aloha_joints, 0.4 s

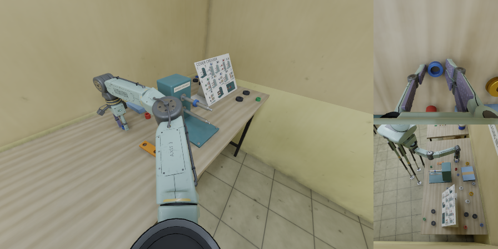R joints 10 103 -94 60 104 -93 105, 835 223 18, 0 -1 -100, 82 57 0, 44. Torso joints 587. Base. Head -12 40. Camera 239 -17 476, 75 -15 -64, -20 -98 0
[0.179, 1.806, -1.645, 1.050, 1.809, -1.629, 1.833, 0.37, 0.587, 0.000, 0.000, 0.000, -0.202, 0.700]

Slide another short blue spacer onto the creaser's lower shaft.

[0.179, 1.806, -1.645, 1.050, 1.809, -1.629, 1.833, 0.19, 0.587, 0.000, 0.000, 0.000, -0.201, 0.700]
